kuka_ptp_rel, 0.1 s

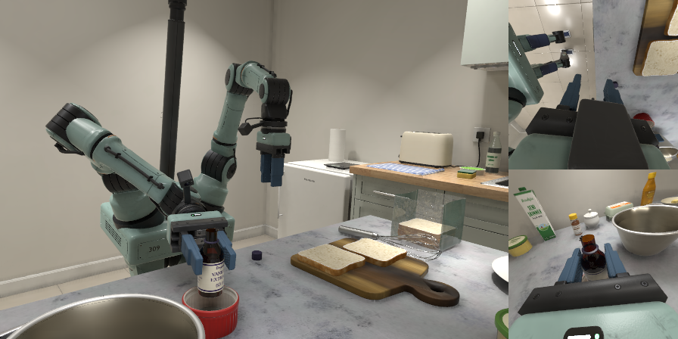R joints 36 40 48 101 18 -53 121, 602 -273 113, 95 -25 -17, -25 -97 0, 41. L joints -64 21 -46 90 -7 74 97, 347 65 163, 0 0 -100, 97 -23 0, 45. Torso joints 280. Camera 1055 -567 341, -77 62 -16, 63 78 3

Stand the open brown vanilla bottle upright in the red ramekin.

R: PTP_REL {A1 0.04, A2 1.31, A3 -0.36, A4 -0.18, A5 -1.31, A6 -0.61, A7 0.47}
R: GRIP(31.8)
